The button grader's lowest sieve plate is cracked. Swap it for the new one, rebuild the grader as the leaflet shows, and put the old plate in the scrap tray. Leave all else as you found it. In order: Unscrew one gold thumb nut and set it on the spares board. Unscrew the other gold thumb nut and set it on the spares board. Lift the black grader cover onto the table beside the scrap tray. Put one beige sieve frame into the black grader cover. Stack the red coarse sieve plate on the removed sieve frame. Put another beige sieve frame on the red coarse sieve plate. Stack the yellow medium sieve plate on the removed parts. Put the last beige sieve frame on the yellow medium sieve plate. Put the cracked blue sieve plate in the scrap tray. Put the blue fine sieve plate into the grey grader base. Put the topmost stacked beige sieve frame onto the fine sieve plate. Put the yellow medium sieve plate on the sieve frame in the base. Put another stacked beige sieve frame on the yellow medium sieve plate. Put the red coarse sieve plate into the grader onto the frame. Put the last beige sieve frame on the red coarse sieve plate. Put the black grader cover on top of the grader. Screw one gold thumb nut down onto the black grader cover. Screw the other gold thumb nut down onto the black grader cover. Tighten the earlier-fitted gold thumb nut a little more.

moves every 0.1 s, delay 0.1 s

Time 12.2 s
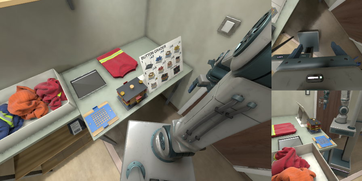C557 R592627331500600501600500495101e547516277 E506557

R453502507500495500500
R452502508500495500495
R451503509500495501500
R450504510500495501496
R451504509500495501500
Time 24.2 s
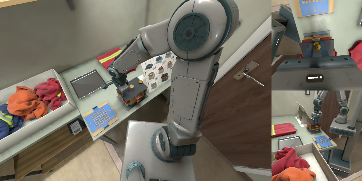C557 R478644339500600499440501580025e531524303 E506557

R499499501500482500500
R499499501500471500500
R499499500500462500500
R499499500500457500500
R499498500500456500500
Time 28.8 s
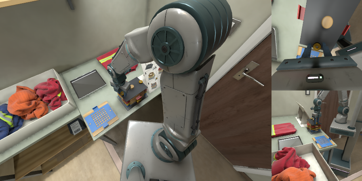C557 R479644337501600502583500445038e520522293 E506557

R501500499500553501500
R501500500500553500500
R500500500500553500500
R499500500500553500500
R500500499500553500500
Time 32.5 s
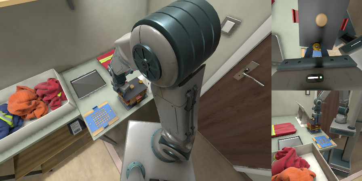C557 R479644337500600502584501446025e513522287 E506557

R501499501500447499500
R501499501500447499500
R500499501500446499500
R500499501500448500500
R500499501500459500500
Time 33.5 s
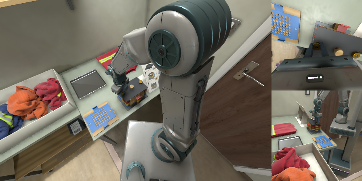C557 R479644338499600500552500585025e519522292 E506557

R497498501500446500500
R497498501500447500500
R497498501500447500500
R497498500500446501500
R497498500500446501500
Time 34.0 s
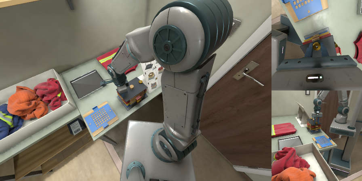C557 R478644339500600499460501592025e521522294 E506557

R497498500500446500500
R498498500499446500500
R498498500499446500500
R498498499499447500500
R499498499500447500500
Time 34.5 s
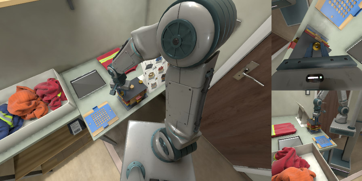C557 R478644339501600499400501510025e525522297 E506557

R499498499500446500500
R499498499499448500500e505500504
R499498499499459500500
R500497499500473500500
R500497499500487500500
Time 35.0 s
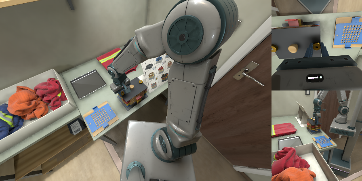C557 R477644338501600500423501436025e528523300 E506557

Re504500502
R500497500500499500500
hold
hold
R500497500500500500514
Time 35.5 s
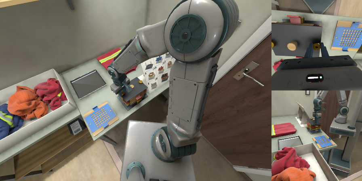C557 R477644338501600500432501427025e529523301 E506557

R500497500500500500513
hold
R500500499
hold
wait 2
R500501500500509500500
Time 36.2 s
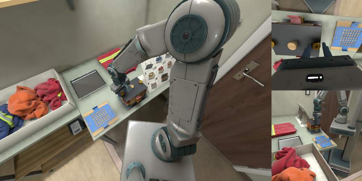C557 R477643338501600500432501427038e529523301 E506557

R500501500500519500500
R500501500500533500500
R500500500500545500500
R501499500500552500500
R501499500500553500500
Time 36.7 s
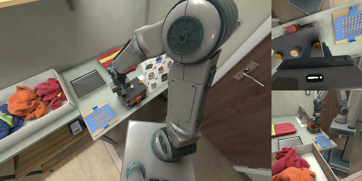C557 R477644338501600499407501463038e527523299 E506557

R501500500500553500500
R500500500500553500500
R500500499500553500500
R500500499500553500500
R500500500500553500500
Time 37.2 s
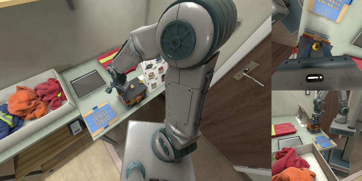C557 R478644339500600499416501554038e524522296 E506557

R499500501500553500500
R499500500500553500500
R500500500500553500500
R500500500500553500500
R500500500500553500500
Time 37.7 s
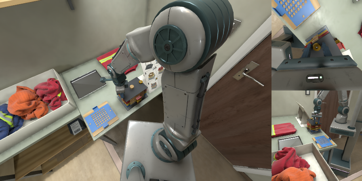C557 R478644339499600499495501600038e521522294 E506557

R500500500500553500500
R501500500500553500500e492500492
R501500500500553500500
R500500500500553500500
R501500500500553500500
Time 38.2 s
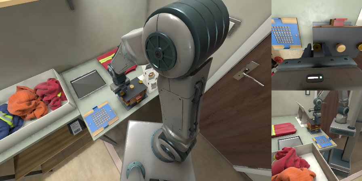C557 R479644338499600501579501562038e518522290 E506557

R501500500500553500500
R500500500500553500500
R500500500500554500500
R500500500500553500500
R500499499500553500500
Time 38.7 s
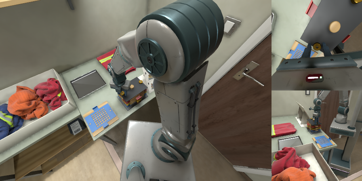C557 R479644337500600501596500471038e515522288 E506557

R500499500501553500500
R500500500501553500500
R501500500500553500500
R500500500500553500500
R500500500500553500500
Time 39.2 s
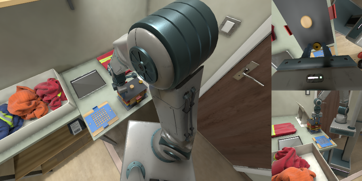C557 R478644337501600502541501409038e512522285 E506557

R500500499500553500500e489502491
R500500500500553500500
R500500500501551500500
R500500501501540500500
R501501500500527500500
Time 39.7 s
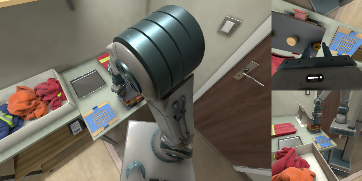C557 R477643338502600500449501414038e507523282 E506557

R501501500500514500500
hold
hold
hold
hold
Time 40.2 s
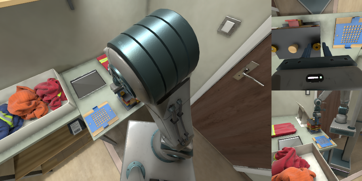C557 R477644338502600500423501436038e505524281 E506557

hold
R500500501
hold
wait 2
R500499500500500500462
hold
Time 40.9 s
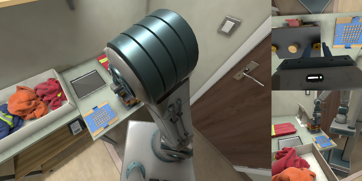C557 R477644338502600500423501436038e505524281 E506557

hold
R501500500
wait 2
R501499500500492500500
R501499500500481500500
R501498500500466500500
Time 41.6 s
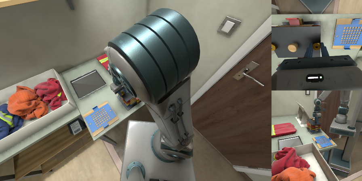C557 R477644338502600500429501430026e506524281 E506557

R501498500500454500500
R501499501500448500500
R501499502500446500500
R501499502500445500500
R501499502500445500500
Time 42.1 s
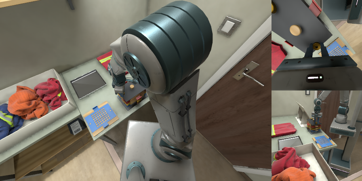C557 R478644337501600501495501400025e510523284 E506557

R501499502500446500500
R501499502500446499500
R501499502500445499500
R501499502500445500500
R501500502500446500500
